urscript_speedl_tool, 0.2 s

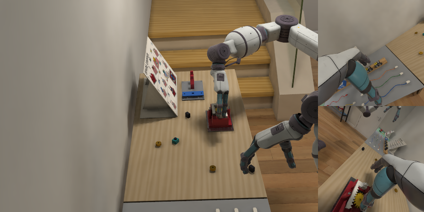R 213 1136 1717, -9 99 -5, -5 -6 -100, 116, tips 22 -13 152, 33 127 155, 9 122 155. L 278 907 1030, 0 100 0, 100 0 -2, 119, tips 21 14 152, 30 -130 154, 6 -130 154. Base. Camera 1257, -4 54 84, 100 7 0

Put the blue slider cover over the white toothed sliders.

speedl(in_tool([0.000, 0.000, 0.000, 0.00, 0.00, 0.00]), a=5) # right
rq_move(0) # right
set_thumb([0.000, 0.000, 0.000]) # right
set_index([0.000, 0.000, 0.000]) # right
set_middle([0.001, 0.019, 0.001]) # right
speedl(in_tool([0.000, 0.000, 0.000, 0.00, 0.00, 0.00]), a=5) # left
rq_move(0) # left
set_thumb([0.000, 0.000, 0.000]) # left
set_index([0.000, 0.000, 0.000]) # left
set_middle([0.000, 0.000, 0.000]) # left
set_base([0.000, 0.000, 0.00])
